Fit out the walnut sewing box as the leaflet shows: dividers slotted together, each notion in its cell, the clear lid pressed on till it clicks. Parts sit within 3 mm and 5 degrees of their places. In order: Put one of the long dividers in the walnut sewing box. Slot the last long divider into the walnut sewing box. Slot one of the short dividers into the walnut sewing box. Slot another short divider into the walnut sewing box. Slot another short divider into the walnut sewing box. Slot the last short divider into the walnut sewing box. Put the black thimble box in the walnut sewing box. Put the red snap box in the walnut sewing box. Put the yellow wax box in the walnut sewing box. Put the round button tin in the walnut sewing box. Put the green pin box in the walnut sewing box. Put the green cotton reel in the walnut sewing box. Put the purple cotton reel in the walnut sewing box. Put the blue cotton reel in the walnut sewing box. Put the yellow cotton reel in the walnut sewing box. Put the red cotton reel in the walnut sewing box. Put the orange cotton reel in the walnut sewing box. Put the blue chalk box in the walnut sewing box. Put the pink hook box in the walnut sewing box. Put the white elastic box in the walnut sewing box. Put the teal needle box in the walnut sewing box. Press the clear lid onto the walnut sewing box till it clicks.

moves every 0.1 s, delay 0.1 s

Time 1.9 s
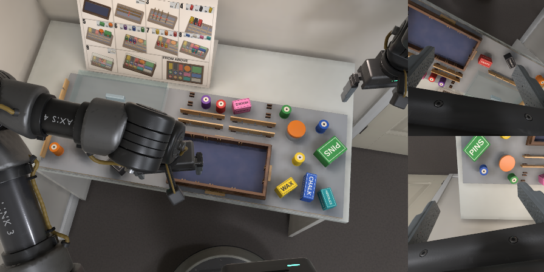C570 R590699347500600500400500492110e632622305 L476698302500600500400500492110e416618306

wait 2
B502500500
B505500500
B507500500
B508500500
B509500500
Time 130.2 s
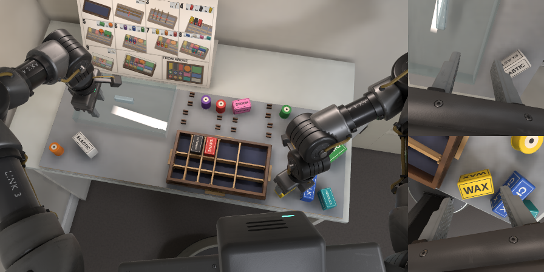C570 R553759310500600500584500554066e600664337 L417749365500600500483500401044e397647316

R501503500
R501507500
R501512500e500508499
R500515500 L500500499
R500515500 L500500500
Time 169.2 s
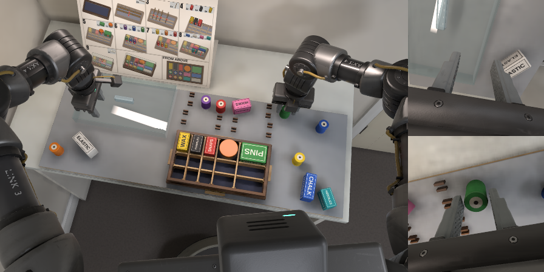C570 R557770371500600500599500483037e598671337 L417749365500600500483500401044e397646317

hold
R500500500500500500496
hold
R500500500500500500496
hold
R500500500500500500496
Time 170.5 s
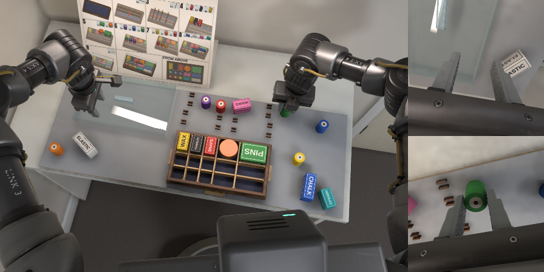C570 R557767371500600500599500483030e599670337 L417749365500600500483500401044e397646317

R501478499
R498478499
R494480498
R488484495
R480488491500500500500
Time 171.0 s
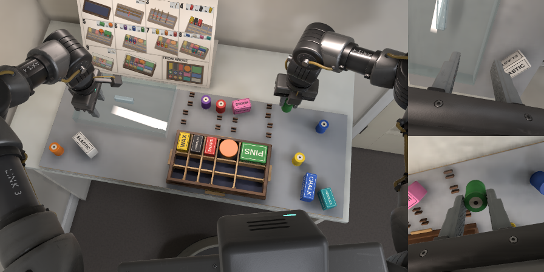C570 R556756370500600500599500483030e601663337 L418749365500600500483500401044e397646317

R472493486
R466497483e478495505
R464500481e473493506
R463500482
R463500482
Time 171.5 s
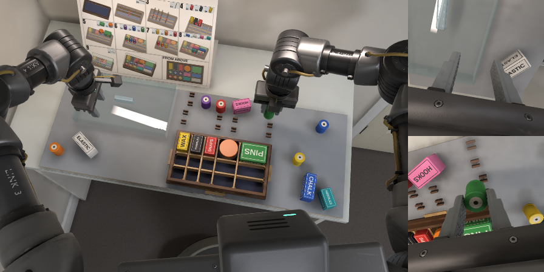C570 R540754362500600500599500483030e592660340 L417749365500600500483500401044e397646317

R463500482
R464500481
R463500481e468496501
R463499482e464491501
R462499482
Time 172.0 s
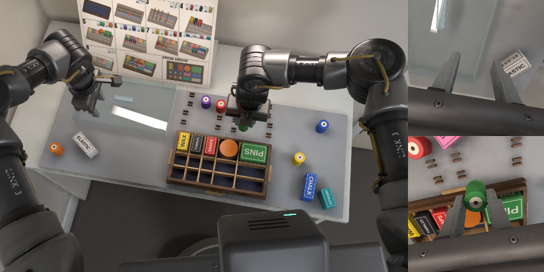C570 R521754353500600500599500483030e576660341 L418749365500600500483500401044e397646317

R462499482
R462500482 L500499500
R463500482
R463500482
R464500482 L501500500
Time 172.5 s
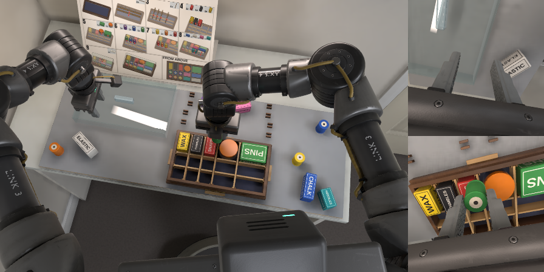C570 R501754344500600500599500483030e558661339 L417749365500600500483500401044e397646317

R463500482 L500500500
R463500482
R464500482
R469502484
R475504487
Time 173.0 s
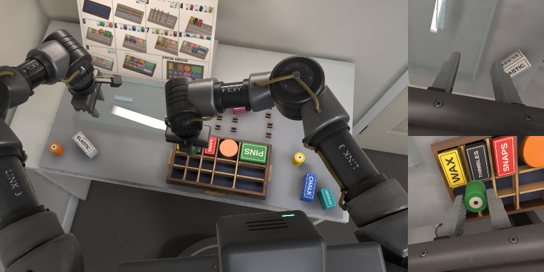C570 R482754334500600500599500483030e540662333 L417749365500600500483500401044e397646317

R483507492
R490510495
R496511498e494504496
R500510500
R500507500
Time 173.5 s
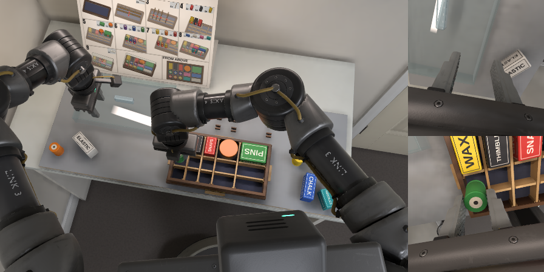C570 R476758331500600500599500483030e531665329 L417749365500600500483500401044e397646317

R500505500
R500502500
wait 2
R501500500
R501501500
R501503500
R501505500 L501500500
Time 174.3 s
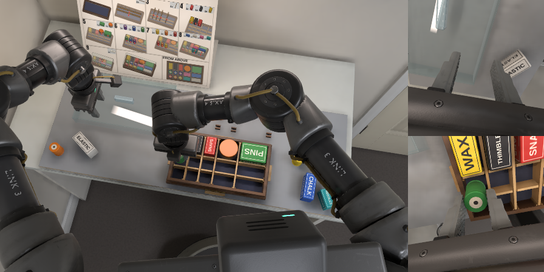C570 R476760331500600500599500483030e531666329 L417749365500600500483500401044e397646317

R501506500
R500506500
R500507500
R500508499
R500509499
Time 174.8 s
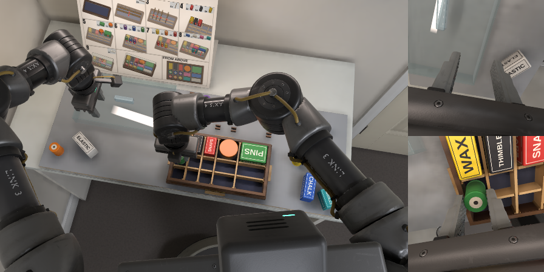C570 R476763331500600500599500483030e531669328 L418749365500600500483500401044e397646317

R500509500
R500507501
R500505500
R500504500
hold
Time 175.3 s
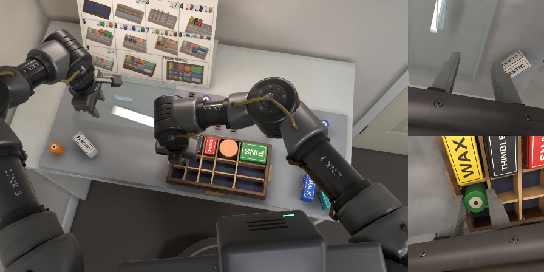C570 R476767331500600500599500483030e530671327 L418749365500600500483500401044e397646317

R501501500
hold
hold
hold
R500500500500500500514
R500500500500500500510
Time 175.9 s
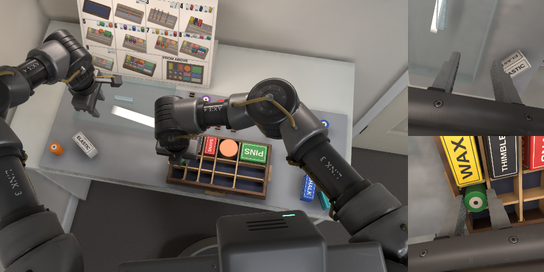C570 R476768331500600500599500483030e530672327 L418749365500600500483500401044e397646317

hold
hold
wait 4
R500498500
R500495499
R500490499
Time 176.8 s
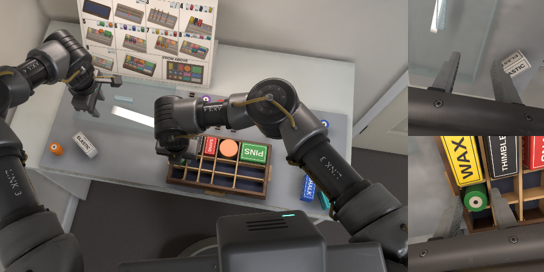C570 R476768331500600500599500483040e530672327 L418749365500600500483500401044e397646317

R500486500
R501483500
R503481501
R507482501500499500500
R514486504500497500500
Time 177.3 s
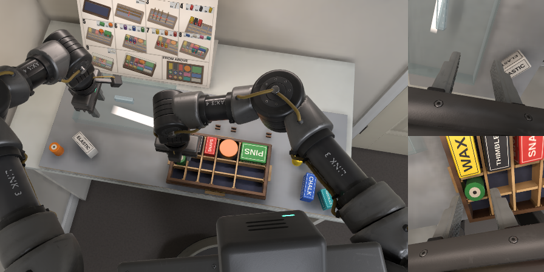C570 R477760332500600500599500483040e532667329 L418749365500600500483500401044e397646317

R524492506500496500500 L500499500
R532495508500494500504
R539498509500493500500
R541500510499493500500
R543500510499493500500 L500500499
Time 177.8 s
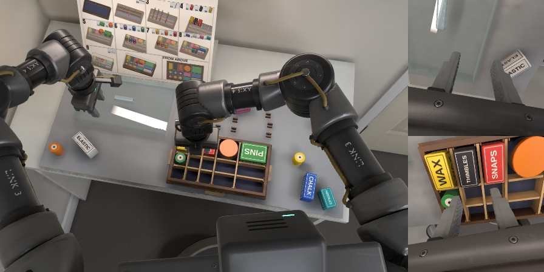C570 R492756335500600500600500493044e545663335 L417749365500600500483500401044e397646317

R543499510500492500500e539493510
R543499511500492499500
R543500511500492500500
R543502510500493500500
R543501510500493500503 L501500501
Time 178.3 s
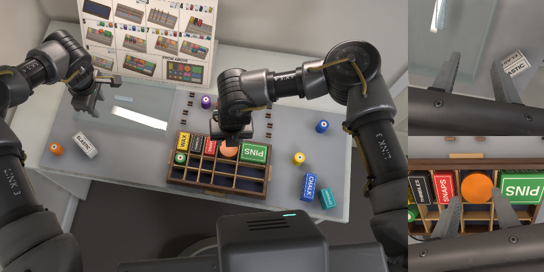C570 R514756341500600500600500506044e566660340 L417749365500600500483500401044e397646317

R543501510500492500500
R543500509500492500500
R542499509500493500495e537491498
R542499511500493499496 L499499499
R542499511499492499500
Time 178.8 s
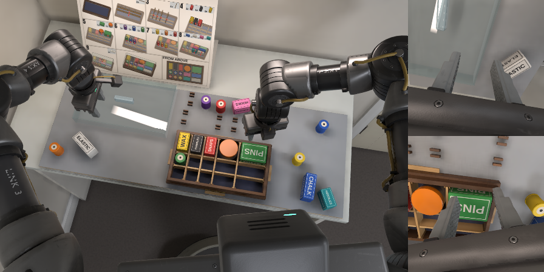C570 R536757346500600501598500520045e587658340 L418749365500600500483500401044e397646317

R542499510499492500500
R543500510500493500500 L501500500
R543500511500493500500
R542500511500492500500
R542499511500492500500
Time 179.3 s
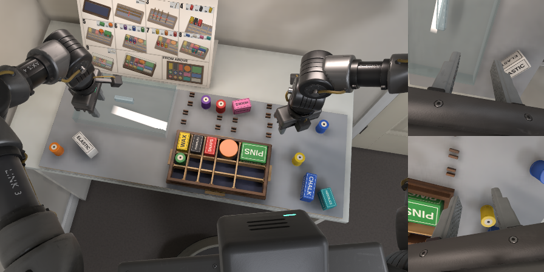C570 R558756351500600500594500533043e606655336 L418749365500600500483500401044e397646317

R542499511500493500500e529493489
R542500511500493500504 L499500500
R538501510501493500500
R533504508500494500500
R525506506500496500497 L501500500
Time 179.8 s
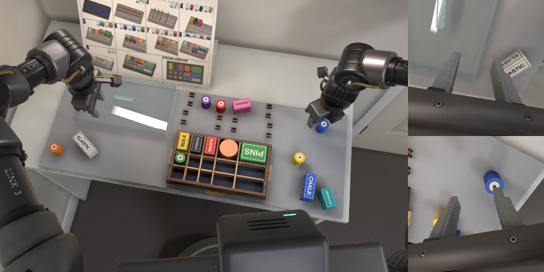C570 R579757357500600500589500545047e620652330 L417749365500600500483500401044e397646317

R517509503500497499500
R508510502
R502510501 L499500499
R499508500
R500505499
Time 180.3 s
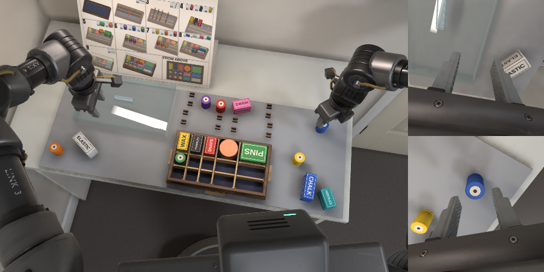C570 R585761358500600500587500549044e624655328 L417749365500600500483500401044e397646317

R500502499
hold
R499500500
hold
hold
R500500500 L504500501500499500500
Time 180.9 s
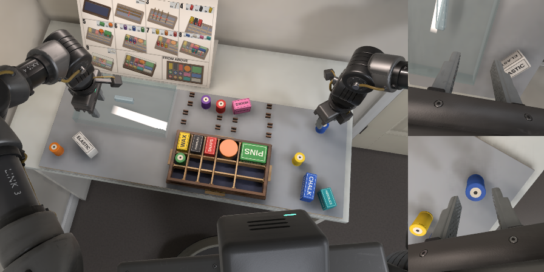C570 R585762358500600500587500549044e623656329 L417749365500600500483500401044e397646317

L510500502500498500500
L519501503500495500500
L526501505500492500500
L533501506500490500500
L538501507500489500500
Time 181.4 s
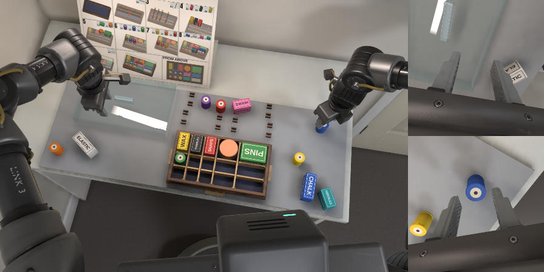C570 R585762358500600500587500549044e623656329 L424750366500600500490500401044e401647319

L540502507500488500500
L541503508500488500500
L541502508500489500500
L541502508500489500500
L541502508500488500500
